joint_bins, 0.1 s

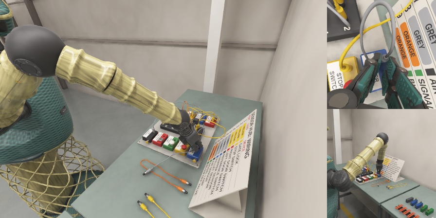R joints 127 21 16 88 -29 -20 -11, 928 -239 935, 41 20 -89, 43 -90 0, 14. Torso joints 635. Base. Camera 750 -790 1510, 3 85 -52, 100 -7 -5

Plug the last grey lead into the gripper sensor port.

127 128 128 128 128 128 128 0 128 128 128 128
